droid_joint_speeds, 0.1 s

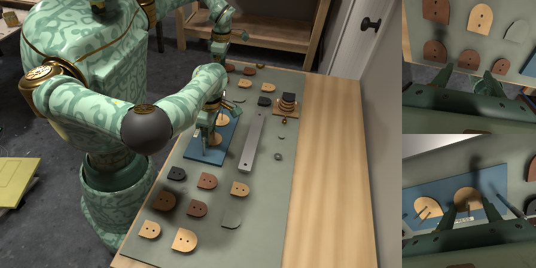R joints 111 21 -104 111 -113 92 -119, 434 -48 40, 0 0 -100, 0 -100 0, 59. L joints 101 73 -86 135 127 -112 99, 376 290 67, 0 0 -100, 1 -100 0, 71. Torso joints 241. Base. Camera 613 -673 686, -22 68 -70, 95 31 0

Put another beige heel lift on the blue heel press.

[-0.01, -0.01, -0.01, -0.05, 0.00, -0.01, -0.03, 0.55, 0.00, -0.01, 0.00, -0.01, 0.00, 0.00, -0.01, 0.36, 0.000, 0.000, 0.000, 0.00]
